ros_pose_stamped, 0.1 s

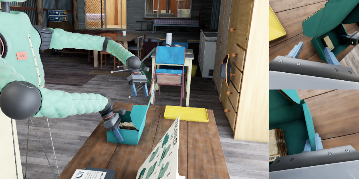R 696 -76 28, 47 1 -89, 4 -100 0, 9. L 731 217 164, 35 -49 -80, -63 -75 18, 74. Base. Camera 1018 -1161 646, -22 93 -30, 97 23 1
right_pose: {position: {x: 0.6960, y: -0.0758, z: 0.0275}, orientation: {x: -0.971, y: -0.019, z: -0.240, w: 0.002}}
right_gripper: {position: 0.0091}
left_pose: {position: {x: 0.7306, y: 0.2175, z: 0.1640}, orientation: {x: 0.900, y: -0.299, z: 0.256, w: 0.185}}
left_gripper: {position: 0.0740}
base: {forward: 0.0000, left: 0.0000, turn_left: 0.000}

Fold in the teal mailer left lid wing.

right_pose: {position: {x: 0.6960, y: -0.0753, z: 0.0258}, orientation: {x: -0.970, y: -0.020, z: -0.240, w: 0.003}}
right_gripper: {position: 0.0000}
left_pose: {position: {x: 0.7536, y: 0.2242, z: 0.1665}, orientation: {x: 0.870, y: -0.337, z: 0.292, w: 0.210}}
